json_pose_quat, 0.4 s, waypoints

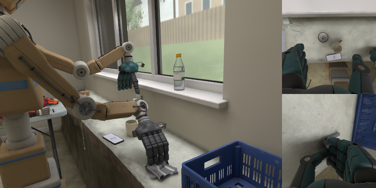R 547 -301 46, -7 -65 -76, -7 -76 65, 0, tips 0 -11 180, 43 12 183, 14 12 183, -14 12 183, -43 12 183. L 659 157 304, 0 0 -100, 0 -100 0, 156, tips 0 97 180, 43 -93 183, 14 -93 183, -14 -93 183, -43 -93 183. Camera 101 -1009 547, 47 86 -22, 87 -49 -6
{"right": {"position": [0.547, -0.301, 0.046], "rotation": [0.346, 0.937, -0.044, -0.018], "gripper": 0.000, "thumb": [0.000, -0.011, 0.180], "index": [0.043, 0.012, 0.183], "middle": [0.014, 0.012, 0.183], "ring": [-0.014, 0.012, 0.183], "little": [-0.043, 0.012, 0.183]}, "left": {"position": [0.659, 0.157, 0.304], "rotation": [0.001, -1.000, -0.001, 0.002], "gripper": 0.156, "thumb": [0.000, 0.097, 0.180], "index": [0.043, -0.093, 0.183], "middle": [0.014, -0.093, 0.183], "ring": [-0.014, -0.093, 0.183], "little": [-0.043, -0.093, 0.183]}}

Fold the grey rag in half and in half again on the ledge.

{"right": {"position": [0.549, -0.291, 0.038], "rotation": [0.339, 0.940, -0.042, -0.019], "thumb": [0.000, -0.003, 0.177], "index": [0.043, 0.009, 0.182], "middle": [0.014, 0.009, 0.182], "ring": [-0.014, 0.009, 0.182], "little": [-0.043, 0.009, 0.182]}, "left": {"position": [0.658, 0.156, 0.304], "rotation": [0.000, -1.000, 0.000, 0.001]}}
